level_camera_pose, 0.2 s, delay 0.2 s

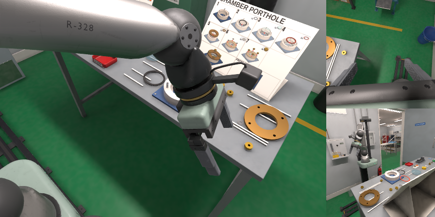R 120 348 209, 45 85 -27, -41 -7 -91, 110. Base. Camera 621, 2 76 65, 100 -2 0
R530587302545585473459493409110 B500500500

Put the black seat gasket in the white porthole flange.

R532603353542591500507497400110
